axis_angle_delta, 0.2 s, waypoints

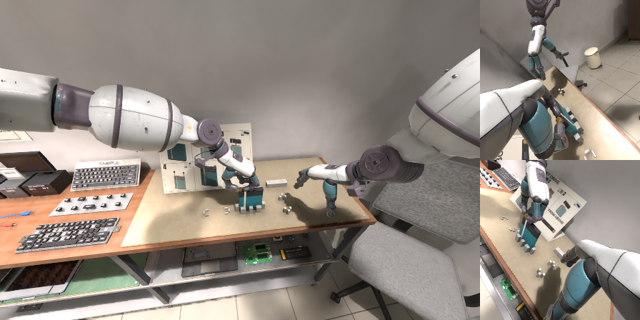R 492 -367 142, 0 0 -100, 97 23 0, 119, tips 21 -14 152, 30 130 154, 6 130 154. L 603 -132 131, -1 2 -100, 26 96 2, 7, tips 24 -39 133, 26 -78 135, 9 -55 92. Camera 204 -21 588, 77 -21 -61, -26 -97 0

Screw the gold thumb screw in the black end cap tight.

right position: 0.0 -0.1 0.0; thumb: 0.0 0.0 0.0; index: 0.0 0.0 0.0; middle: 0.0 0.0 0.0
left position: 0.0 0.1 0.2; rotation: -0.09 -0.02 1.00 12.4; gripper: 0.7; thumb: 0.0 0.0 0.0; index: 0.0 0.1 0.0; middle: 0.0 0.0 0.1
